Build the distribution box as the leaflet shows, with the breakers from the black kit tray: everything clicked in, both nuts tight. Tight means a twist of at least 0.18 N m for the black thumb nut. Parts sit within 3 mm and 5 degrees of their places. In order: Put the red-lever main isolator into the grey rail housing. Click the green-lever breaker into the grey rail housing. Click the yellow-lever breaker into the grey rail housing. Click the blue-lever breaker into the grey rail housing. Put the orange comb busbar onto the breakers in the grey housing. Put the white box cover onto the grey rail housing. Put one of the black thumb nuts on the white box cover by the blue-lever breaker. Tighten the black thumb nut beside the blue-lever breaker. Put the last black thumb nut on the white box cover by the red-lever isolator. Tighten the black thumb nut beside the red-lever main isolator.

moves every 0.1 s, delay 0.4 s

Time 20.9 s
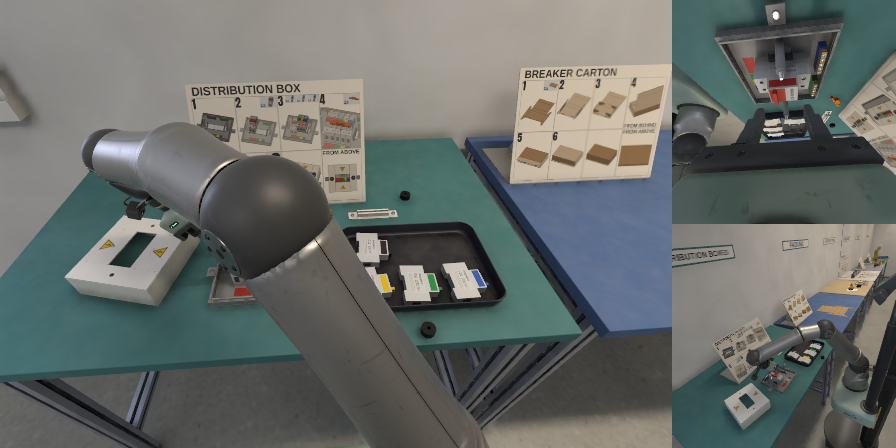C544 R454615358559580505492499600055e489547298

R547507495499501517503
R548508495499501517500
R548507495499501517500
R548507494500501518500
R547507494499501518500
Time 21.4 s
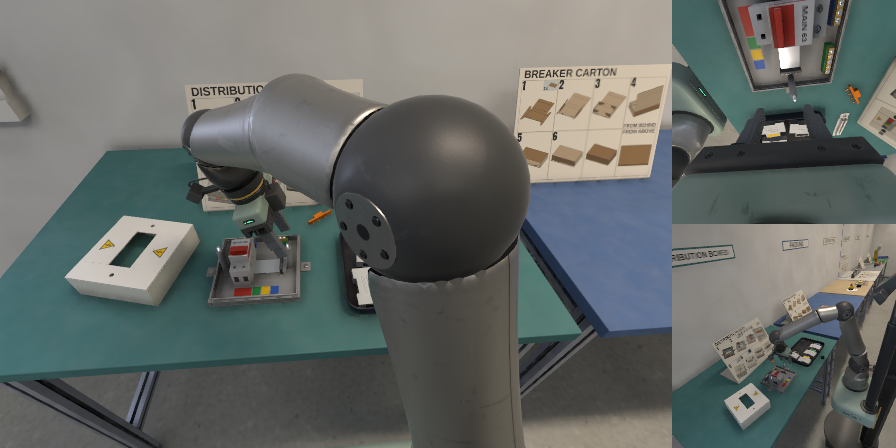C544 R479616355529596504494498600055e516531286

R548506494499500517500
R547506495499500517500
R548506495499501517500
R548506495499501517500
R548506495499500517500
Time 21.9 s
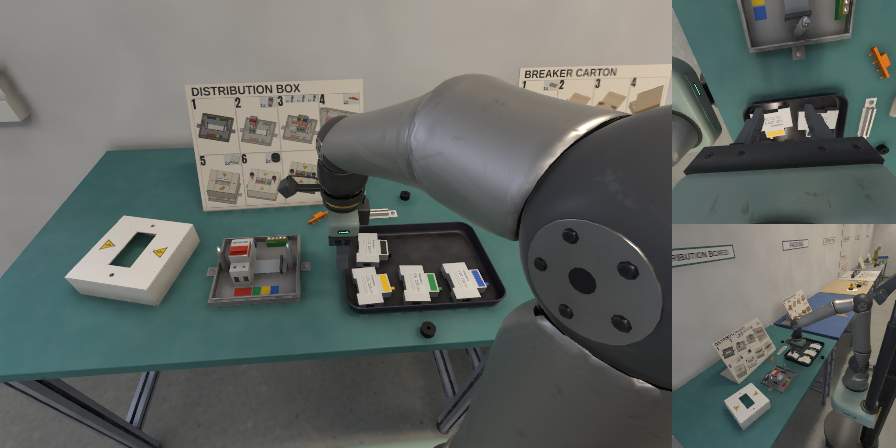C544 R506620352496600502497497600058e533526271

R548506494499500517500
R546505495498500517500
R544504495498500516500
R535504497499500511500
R525503497500500507500
